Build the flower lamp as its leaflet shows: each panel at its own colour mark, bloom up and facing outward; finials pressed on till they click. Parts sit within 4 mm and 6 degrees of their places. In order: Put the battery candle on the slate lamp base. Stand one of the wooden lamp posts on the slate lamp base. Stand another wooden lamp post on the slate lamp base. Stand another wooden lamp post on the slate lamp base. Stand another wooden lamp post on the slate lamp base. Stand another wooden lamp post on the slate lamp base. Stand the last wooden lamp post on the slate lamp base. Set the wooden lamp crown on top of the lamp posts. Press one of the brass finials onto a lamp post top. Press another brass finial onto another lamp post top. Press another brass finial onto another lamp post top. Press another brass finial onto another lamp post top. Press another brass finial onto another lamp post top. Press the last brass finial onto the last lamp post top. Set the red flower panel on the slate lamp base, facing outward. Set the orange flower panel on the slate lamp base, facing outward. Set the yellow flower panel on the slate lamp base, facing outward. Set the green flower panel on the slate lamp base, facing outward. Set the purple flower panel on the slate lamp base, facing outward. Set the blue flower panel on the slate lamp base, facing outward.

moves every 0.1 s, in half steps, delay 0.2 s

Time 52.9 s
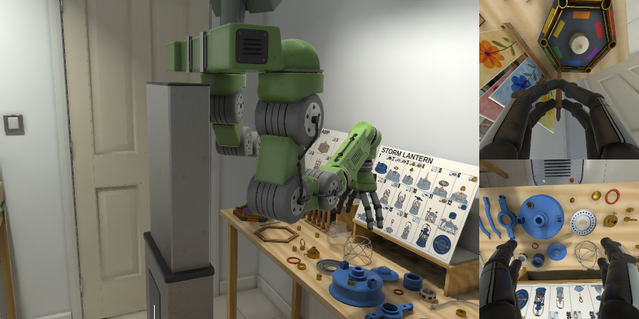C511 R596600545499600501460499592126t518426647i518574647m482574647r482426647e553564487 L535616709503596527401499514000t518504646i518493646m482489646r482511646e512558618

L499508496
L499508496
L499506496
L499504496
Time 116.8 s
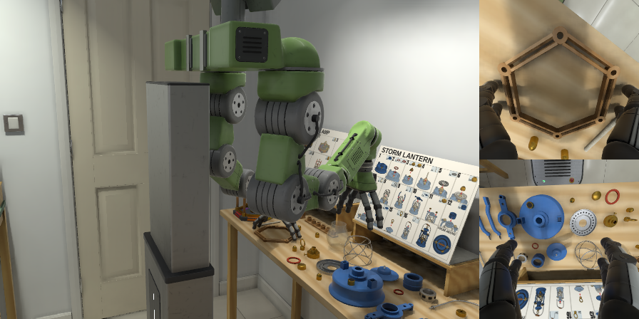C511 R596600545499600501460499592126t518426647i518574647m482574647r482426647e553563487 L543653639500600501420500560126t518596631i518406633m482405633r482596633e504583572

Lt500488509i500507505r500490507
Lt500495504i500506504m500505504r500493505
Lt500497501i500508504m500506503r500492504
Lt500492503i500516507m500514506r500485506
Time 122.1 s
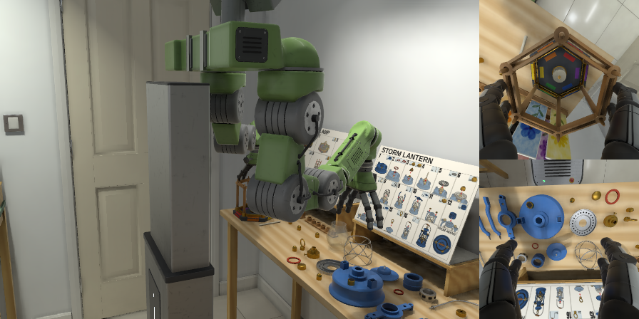C511 R596600545499600501460499592126t518426647i518574647m482574647r482426647e552563487 L523616698501600501421500562126t518586639i518415640m482415640r482586639e507552621

hold
hold
hold
hold
R515498493t500504500i500496500m500496500r500504500 Lt500492504i500514506m500514506r500485507
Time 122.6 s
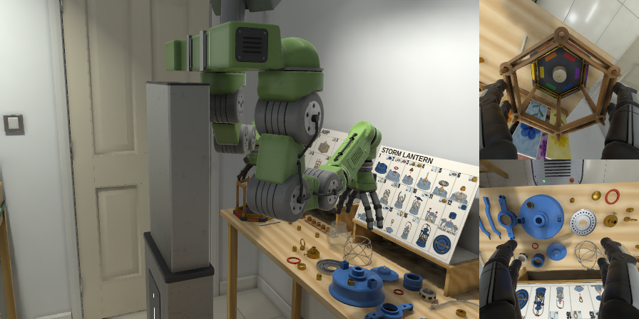C511 R596600545499600501460499592126t518426647i518574647m482574647r482426647e552563487 L523616698501600501421500562126t518586639i518415640m482415640r482586639e507552621

R532498488t500509500i500491500m500491500r500509500e517488503 Lt500498501i500503502m500503502r500497502e500502502
R548498482t500511500i500489500m500489500r500511500e523484504 L499498496t500501500i500499500m500499500r500501500
R555498478t500510500i500489500m500489500r500511500e527488505 Lt500501499i500499499m500499499r500501499
R548498482t500507500i500489500m500489500r500511500e525494506 Lt500502498i500499498m500499498r500501498
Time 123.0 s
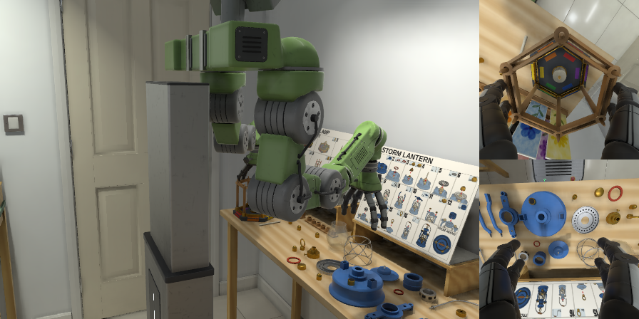C511 R602600543499600501460499592113t518435647i518565647m482565647r482435647e555561487 L523616698501600501421500562126t518587639i518413639m482413639r482588639e507552621

R534496486t500506500i500489500m500489500r500511500e517490503 Lt500502498i500498498m500498498r500502498e500502502
R515498491t500505500i500489500m500489500r500511500 Lt500506495i500492494m500492495r500507495
Rt500506500i500489500m500489500r500511500 L497494496t500507494i500491494m500491495r500508495
R497498496t500507500i500489500m500489500r500511500 L497478496
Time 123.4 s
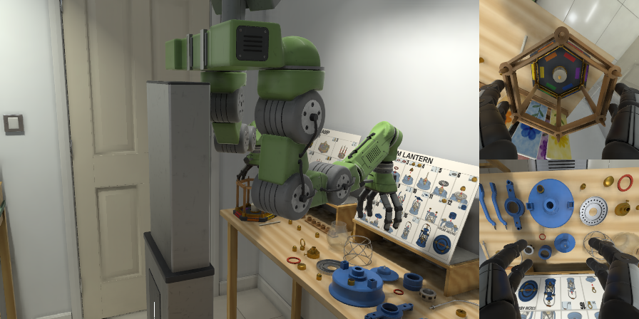C511 R610600540499600501460499592091t518444647i518551647m482551647r482449647e559560488 L523616698501600501421500562126t518591636i518410636m482410636r482591636e507553621

Rt500508500i500489500m500489500r500511500 L497460494i500497498
Rt500509500i500489500m500489500r500511500 L496456487
Rt500509500i500488500m500488500r500512500 L491464473
Rt500509500i500488500m500488500r500512500 L480468453
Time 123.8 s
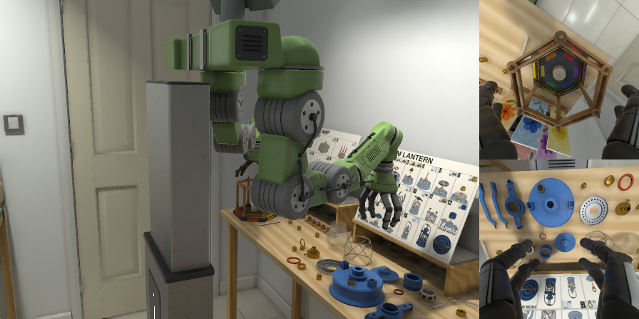C511 R610600540499600501460499591068t518454647i518538647m482538647r482462647e559560488 L522610698501600502421500562126t518596631i518404633m482404633r482596632e507551620

Rt500510500i500487500m500487500r500513500 L470470432
Rt500512499i500494499m500494499r500506499 L463472417
Rt500512499i500494499m500494499r500506499 L460472412
Rt500512500i500496500m500496500r500504500 L463474415
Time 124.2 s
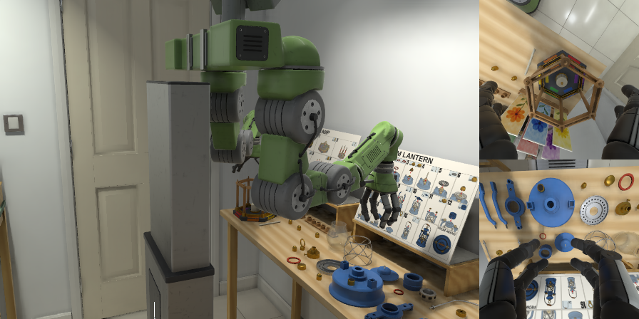C511 R610600540499600501460499592041t518467647i518524647m482524647r482476647e559560488 L517604685501600503421499562126t518596631i518404633m482403633r482596632e503557608

Rt500503499i500492498m500492498r500508498 L467476425
Rt500513495i500476491m500476491r500524491 L474482444
Rt500503500i500500501m500500501r500500501 L481488463
Rt500510498i500490497m500490497r500510497 L491494481496500501500
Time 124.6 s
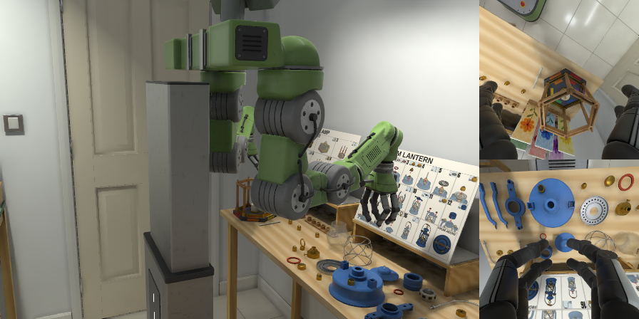C511 R610600540499600501460499592018t518479645i518513644m482513644r482487644e559560488 L510599670501600503421499562126t518596631i518404633m482403633r482596632e499559594

Rt500497503i500512504m500512504r500488504
hold
hold
hold
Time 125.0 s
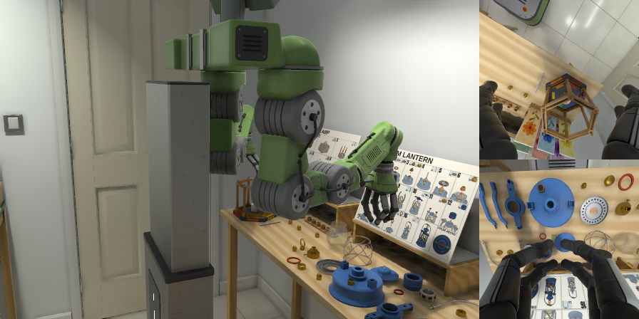C511 R610600540499600501460499592018t518482646i518516646m482516646r482484646e559560488 L509598668500600501421500562126t518596631i518404633m482403633r482596632e498558593

hold
hold
R499498494 L497498496
hold
hold
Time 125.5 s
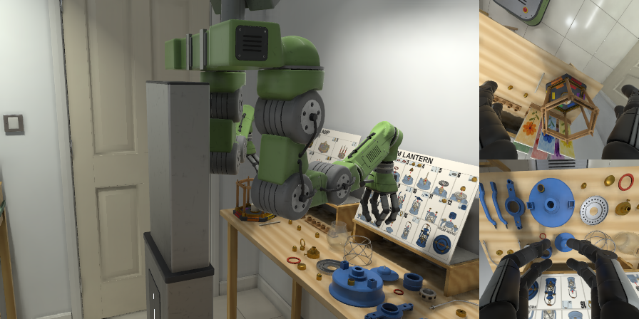C511 R610600540499600501460499592024t518480647i518520646m482520647r482480647e559560488 L509598668500600501421500562126t518596631i518404633m482403633r482596632e498558593

hold
R497502496 L499500496
R497512496e502512502 L499510496e500506500
R497528496e502524502 L500526498e500518500
R500532498e502530502 L500532498e500528502
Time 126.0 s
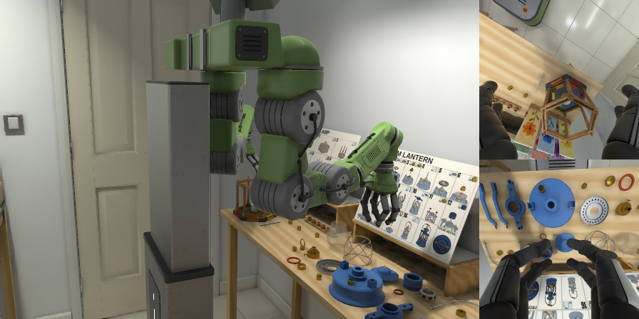C511 R609601540499600501460499592024t518480647i518520646m482520647r482480647e559561487 L509599668500600501421500562126t518596631i518404633m482403633r482596632e498559593

R500532498e500530502 L500530498e500532502
R500528498e502530502 L500528498e500530502
R497528496e500530500 L499528496e500530500
R497526496e502528502 L497526496e500528502
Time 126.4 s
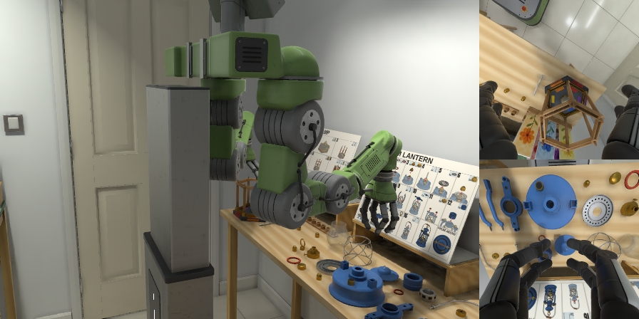C511 R610608540499600501460499591024t518480647i518520646m482520647r482480647e559567487 L509606668500600501421500562126t518596631i518404633m482403633r482596632e498565593

R500526498e502528502 L497524496e500528502
R500528498e503528504 L500526498e500528502
R500526498e502528502 L500526498e500528502
R500526498e502528502 L500526498e500528502
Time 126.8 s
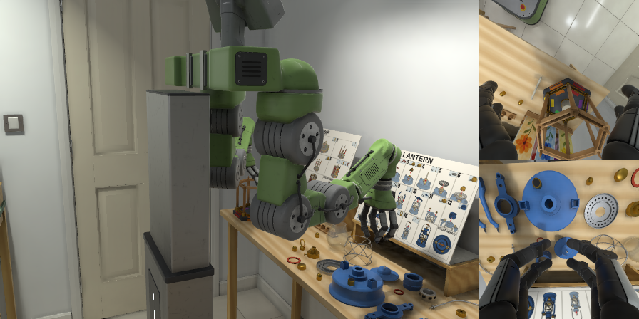C511 R609614540499600501460499592024t518480647i518520646m482520647r482480647e559573487 L509612668500600501421500562126t518596631i518404633m482403633r482596632e498571592

R500528498e500528500 L499526496e500530502
R497528496e502528502 L499526496e500528502
R497524496e502528502 L499524496e500526502
R499524496e502526502 L498524498e501526504
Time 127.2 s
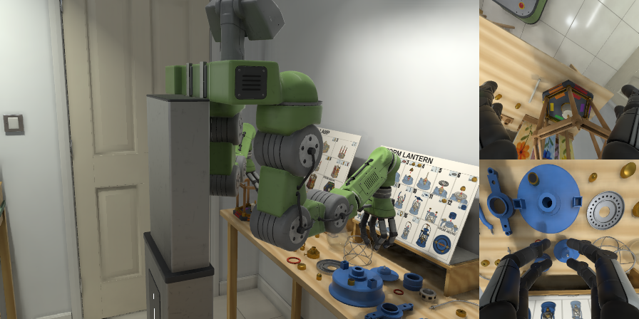C511 R610621540499600501460499592024t518480647i518520646m482520647r482480647e559580487 L509619668500600501421500562126t518596631i518404633m482403633r482596632e498577592

R500526498e502526502 L498526498e501528504
R500520498e502522502 L500518498e501522504
Re503512504 Le501512504
hold
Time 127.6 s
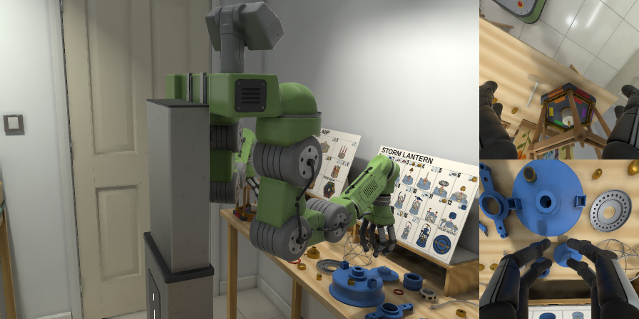C511 R610626540499600501460499592024t518480647i518520646m482520647r482480647e559585487 L509624668500600501421500562126t518596631i518404633m482403633r482596632e498583593

R497498496
hold
hold
R510502486506520497500
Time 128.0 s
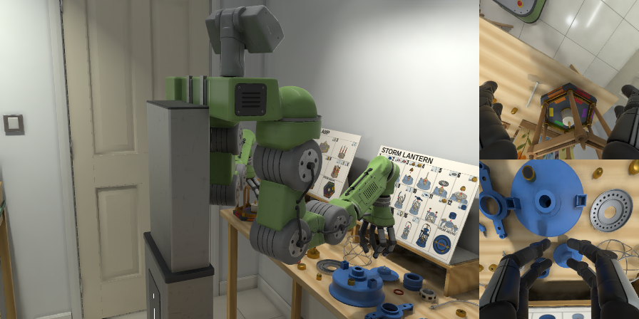C511 R609626540499600501460499592024t518480647i518520646m482520647r482480647e559585487 L509624668500600501421500562126t518596631i518404633m482403633r482596632e498583593

R522504474513540496500
R536508459522556496500
R550512451526566497500
R565516442528570499500
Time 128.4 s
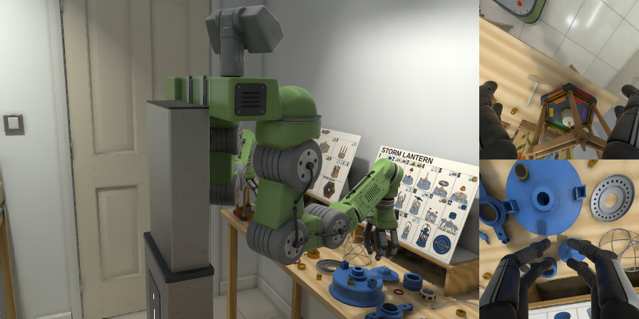C511 R614627536503600509484491598024t518480647i518520646m482520647r482480647e558588482 L509624668500600501421500562126t518596631i518404633m482403633r482596632e498583593

R576518438529570501500
R577516440529570503500
R574514445530568507500
R568514449532568511500
